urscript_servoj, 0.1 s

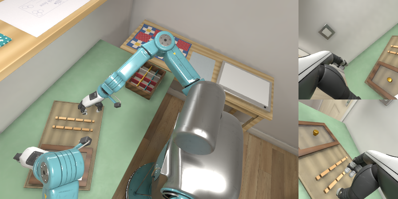R joints 125 31 -118 107 75 -42 52, 544 -66 943, 0 0 -100, 83 56 0, 41, tips 15 19 124, 22 75 125, 4 75 125. L joints 101 47 -42 109 71 -115 48, 504 260 1157, 0 0 -100, -100 0 0, 96, tips 15 12 123, 21 -106 124, 4 -106 125. Torso joints 230. Base. Camera 273 341 1779, 4 -58 -81, -92 -33 19
servoj([2.1881, 0.5359, -2.0655, 1.8747, 1.3161, -0.7369, 0.9124]) # right
rq_move(146) # right
set_thumb([0.015, 0.019, 0.124]) # right
set_index([0.022, 0.075, 0.125]) # right
set_middle([0.004, 0.075, 0.125]) # right
servoj([1.7682, 0.8120, -0.7318, 1.9022, 1.2419, -2.0061, 0.8321]) # left
rq_move(0) # left
set_thumb([0.015, 0.012, 0.123]) # left
set_index([0.021, -0.106, 0.124]) # left
set_middle([0.004, -0.106, 0.125]) # left
set_torso([0.230])
set_base([0.000, 0.000, 0.0000])

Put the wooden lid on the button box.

servoj([2.1616, 0.3797, -2.0270, 1.7900, 1.2740, -0.8059, 1.0868]) # right
servoj([1.7698, 0.8119, -0.7309, 1.9015, 1.2429, -2.0066, 0.8320]) # left
